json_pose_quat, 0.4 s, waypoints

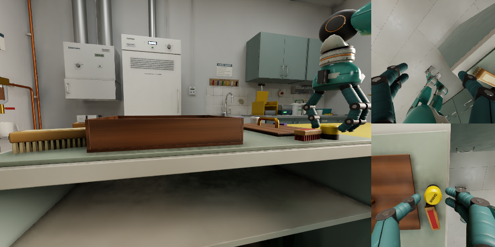R 491 -433 908, 0 0 -100, -100 -7 0, 48, tips 0 -33 146, 12 32 147, -12 32 147. L 384 396 986, 0 0 -100, 69 -73 0, 100, tips 0 59 146, 12 -58 147, -12 -58 147. Base. Camera 182 -13 941, 99 -14 -9, -14 -99 0
{"right": {"position": [0.491, -0.433, 0.908], "rotation": [0.001, -0.732, 0.681, 0.000], "gripper": 0.048, "thumb": [0.000, -0.033, 0.146], "index": [0.012, 0.032, 0.147], "middle": [-0.012, 0.032, 0.147]}, "left": {"position": [0.384, 0.396, 0.986], "rotation": [0.000, 0.929, 0.371, -0.001], "gripper": 0.100, "thumb": [0.000, 0.059, 0.146], "index": [0.012, -0.058, 0.147], "middle": [-0.012, -0.058, 0.147]}, "base": [0.000, 0.000, 0.000]}

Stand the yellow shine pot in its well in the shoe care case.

{"right": {"position": [0.491, -0.434, 0.905], "index": [0.012, 0.032, 0.146], "middle": [-0.012, 0.032, 0.146]}, "left": {"index": [0.012, -0.057, 0.147], "middle": [-0.012, -0.057, 0.147]}}
